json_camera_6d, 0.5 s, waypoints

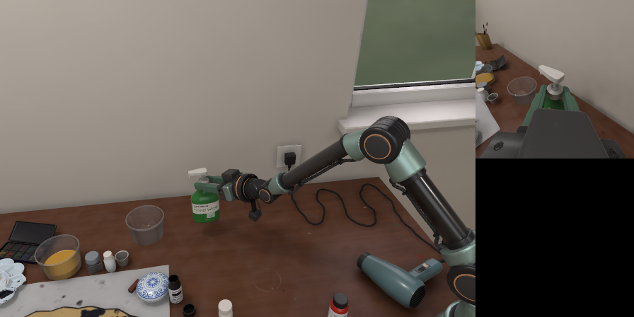R -90 65 998, -71 -3 70, 65 -41 64, 30. Camera 769, -1 -85 -53
{"arm": {"position": [-0.090, 0.065, 0.998], "rotation": [-0.267, -0.913, -0.310, 0.652, -0.407, 0.640], "gripper": 0.030}}

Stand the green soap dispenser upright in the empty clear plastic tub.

{"arm": {"position": [-0.189, 0.039, 0.977], "rotation": [-0.278, -0.902, -0.331, 0.582, -0.432, 0.689], "gripper": 0.001}}
